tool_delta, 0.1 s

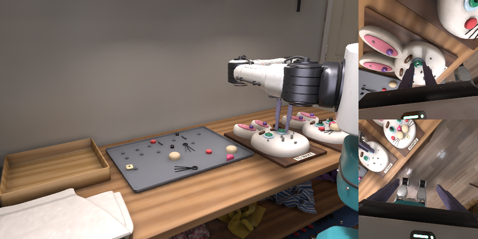R 672 147 792, 0 100 0, 90 0 -45, 128. L 407 406 1038, -14 95 -28, 90 0 -44, 28. Base. Camera 1238, -1 33 95, 100 3 0

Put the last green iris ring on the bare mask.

R500500500 L501500503500500500491 B500500500
